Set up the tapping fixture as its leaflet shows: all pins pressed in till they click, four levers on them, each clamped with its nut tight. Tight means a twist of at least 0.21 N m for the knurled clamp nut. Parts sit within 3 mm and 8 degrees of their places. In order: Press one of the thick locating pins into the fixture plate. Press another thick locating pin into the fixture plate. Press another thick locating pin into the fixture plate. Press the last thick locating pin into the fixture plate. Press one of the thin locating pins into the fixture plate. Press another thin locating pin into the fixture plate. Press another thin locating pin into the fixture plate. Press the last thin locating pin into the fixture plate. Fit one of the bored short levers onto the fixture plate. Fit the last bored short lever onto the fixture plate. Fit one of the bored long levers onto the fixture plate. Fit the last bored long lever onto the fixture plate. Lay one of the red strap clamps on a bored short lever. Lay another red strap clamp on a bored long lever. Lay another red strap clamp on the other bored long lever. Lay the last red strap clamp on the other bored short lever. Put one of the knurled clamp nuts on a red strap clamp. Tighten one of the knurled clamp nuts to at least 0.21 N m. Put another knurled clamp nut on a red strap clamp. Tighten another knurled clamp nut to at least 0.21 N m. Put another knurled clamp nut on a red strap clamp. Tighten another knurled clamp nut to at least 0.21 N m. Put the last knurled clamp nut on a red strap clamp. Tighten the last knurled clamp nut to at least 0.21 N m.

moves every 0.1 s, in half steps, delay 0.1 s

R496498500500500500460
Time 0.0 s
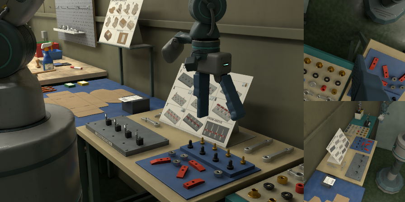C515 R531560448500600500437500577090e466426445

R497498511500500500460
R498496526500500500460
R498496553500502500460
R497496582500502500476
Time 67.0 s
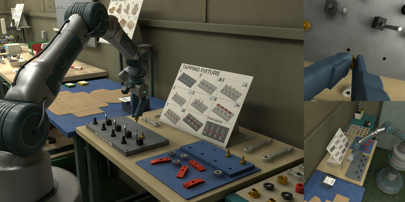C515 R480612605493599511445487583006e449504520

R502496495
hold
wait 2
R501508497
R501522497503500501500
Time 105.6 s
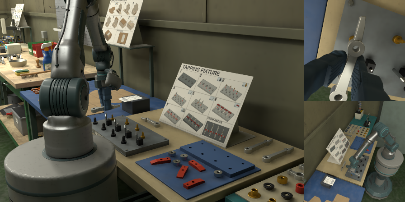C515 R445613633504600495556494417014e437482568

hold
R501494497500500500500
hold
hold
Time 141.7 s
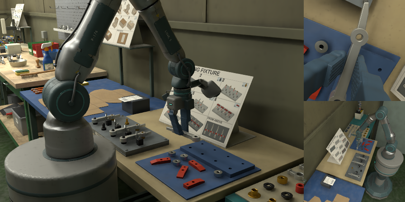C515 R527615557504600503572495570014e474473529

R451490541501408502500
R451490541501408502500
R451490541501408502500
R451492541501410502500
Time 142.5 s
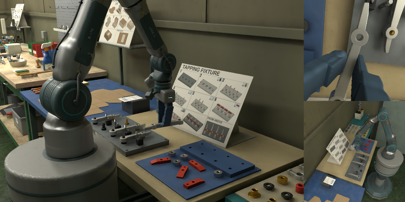C515 R507612575498600504448495586014e465471535

R451496541501410502500
R452496538501410502500
R453498540501408502500
R453498540499408503500
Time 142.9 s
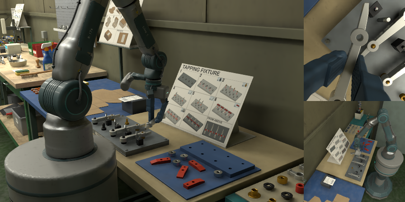C515 R497612584495600502406495535014e462471540

R452496538499408503500
R453496540501410502500
R452496538501410502500
R452496538501408502500
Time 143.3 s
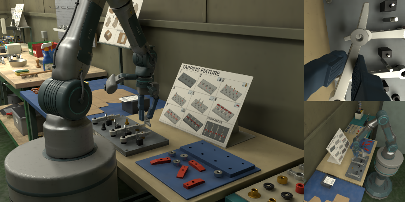C515 R487612592494600497405494469014e458472545

R453496540501408502500
R453496540500410500500
R454496537502410499500
R455496539503408501500
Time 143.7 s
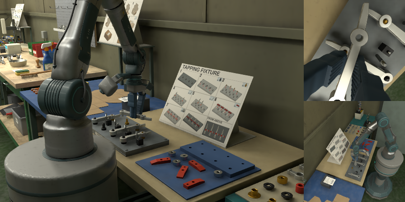C515 R477612601497600494445493417014e453473551

R457496535501414502500
R471498522500446500500
hold
hold
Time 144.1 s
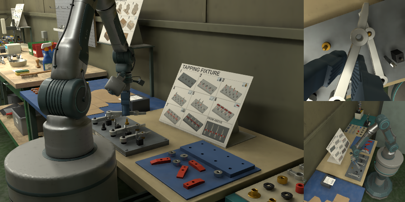C515 R469611609501600493499493400014e448474554

R503496496501500502500
hold
hold
hold
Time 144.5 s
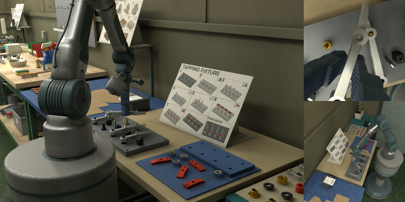C515 R469611609500600494500494400014e448474554

hold
R500496496
R502496495
hold
hold
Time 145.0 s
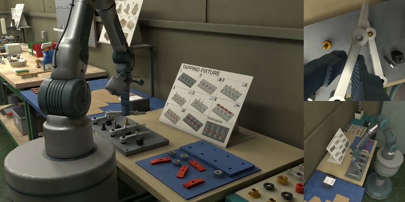C515 R469611608500600494500494400014e448474554

hold
R480496515500464500500
R463496528500430500500
R460498532500426500500
R470500524502442499500
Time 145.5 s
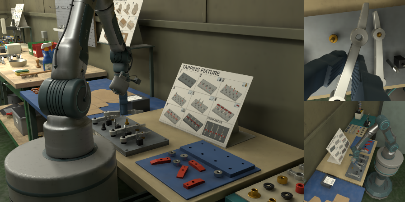C515 R465611611502600493525493403014e446475556

R480506515503462501500
R488512506501476502500
R494510501500488500500
hold
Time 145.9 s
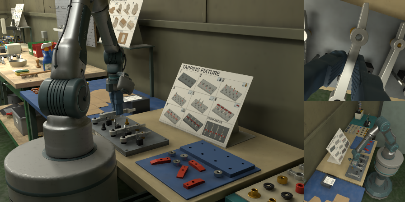C515 R461613615503600495554494416014e444476559

hold
hold
R500510496
R502524495
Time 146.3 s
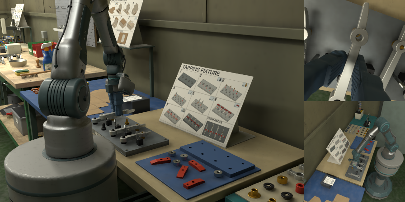C515 R460614616504600495555493417014e444476559

R502530495500498500500
R500526496
R500522496
R498520496
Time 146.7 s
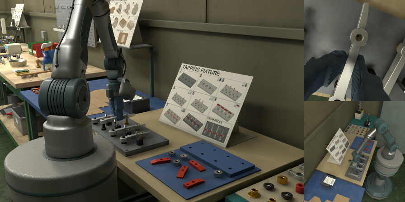C515 R461620615504600494556493417014e445479563

R499518498
R501516497
R501510497
hold
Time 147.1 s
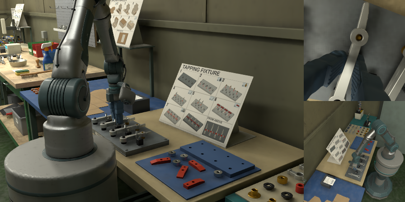C515 R461624615504600495556493417014e445481566

hold
R500500496500500500515
hold
hold
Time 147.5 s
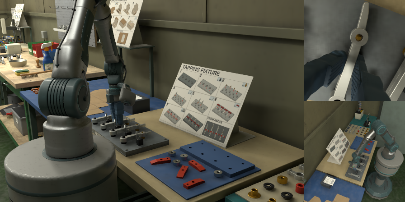C515 R461625615504600495556494418016e446481566

hold
hold
hold
R501482497
R500464496500502500504
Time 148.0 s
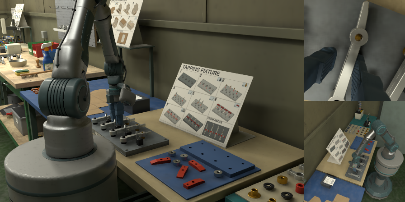C515 R461625615504600495556494418029e446482566

R502442495
R504434491500508500500
R518448477500528500500
R530470462499552498500
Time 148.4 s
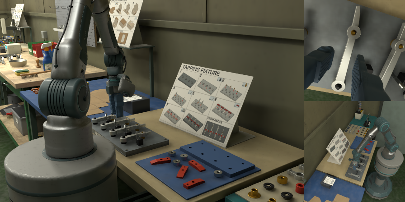C515 R461614614504600495552494415033e444476559

R542486447497572499500
R549492439497584499500
R553494432498590501500
R551492433498590501500
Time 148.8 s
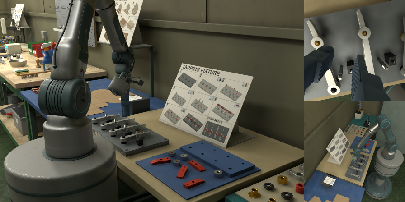C515 R471611603500600493501493400033e448473552

R551492433496590500500
R551492433496590500500
R551492433498590501500
R551492433498590501500
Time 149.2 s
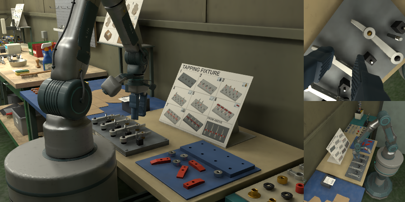C515 R482610589494600493439491421033e454471545

R551494433498590501500
R552494435498590501500
R552494435498590501500
R552492435498590501500
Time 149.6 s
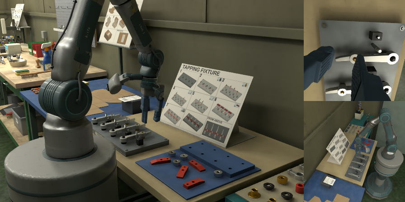C515 R493609576489599498404489476033e459469537

R552492435498590501500
R549492434499590503500
R549494434501588502500
R550494436500588500500
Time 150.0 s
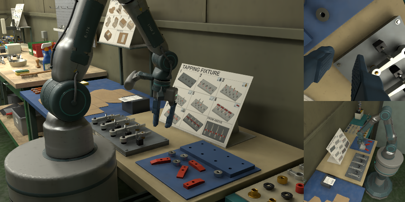C515 R504608562488599505410486541033e463468528

R551492438500588500500
R549492441500584500500
R541494448499572498500
R531498459499556498500
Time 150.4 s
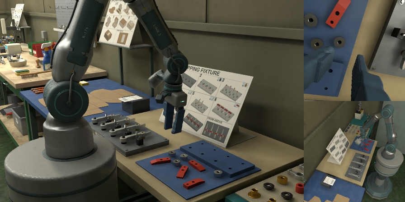C515 R515607549492599513451485586033e466468520

R520506474499538498500
R512514485499522498500
R504510494
R499502498499502498500
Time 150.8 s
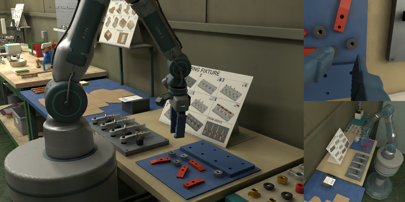C515 R519609544496599514475485596033e468468518

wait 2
R497498499
hold
R496498500
R496498502
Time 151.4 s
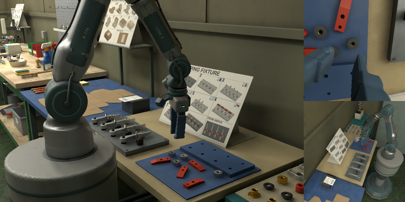C515 R519609544496599514475485596033e468468518

hold
R498498501
hold
hold
B496501500
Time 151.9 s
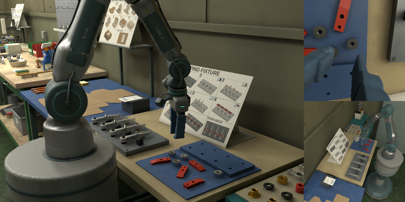C515 R519609544496599514475485596033e468468518

B484503500
B470504500
B463505500
B467505500
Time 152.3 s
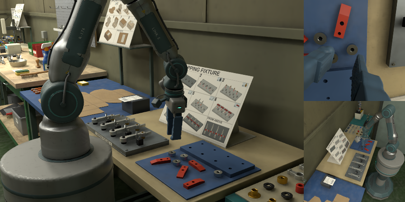C515 R514609542496599514475486596033e462468515

B480503500
hold
hold
hold
